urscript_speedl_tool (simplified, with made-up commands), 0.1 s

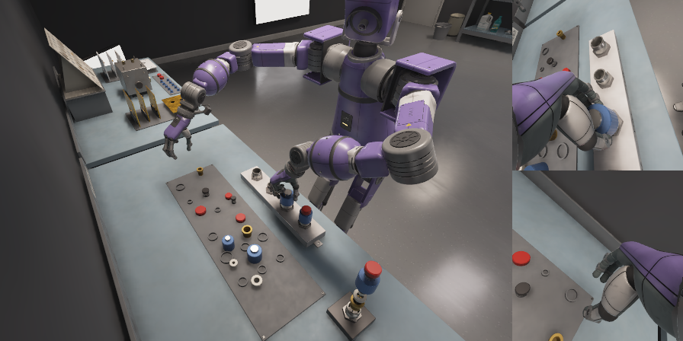R -296 628 851, 0 100 0, -72 1 -69, 50, tips 15 14 124, 24 79 125, 6 79 125, -10 40 66. L 98 709 689, 20 97 -15, 80 -25 -55, 46, tips 15 -16 124, 24 -77 125, 6 -77 125, -10 -42 56. Base. Camera 789, -1 65 76, 100 2 0

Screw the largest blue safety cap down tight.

right: speedl(in_tool([0.000, 0.000, 0.000, 0.00, 0.00, 0.00]), a=5)
right: rq_move(121)
right: set_thumb([0.000, 0.000, 0.000])
right: set_index([0.000, 0.000, 0.000])
right: set_middle([0.000, 0.000, 0.000])
right: set_ring([0.000, 0.000, 0.000])
left: speedl(in_tool([0.000, 0.000, 0.000, 0.04, -0.37, 1.65]), a=5)
left: rq_move(172)
left: set_thumb([0.000, 0.000, 0.000])
left: set_index([0.000, 0.000, 0.000])
left: set_middle([0.000, 0.000, 0.000])
left: set_ring([0.000, 0.000, 0.000])
set_base([0.000, 0.000, 0.00])
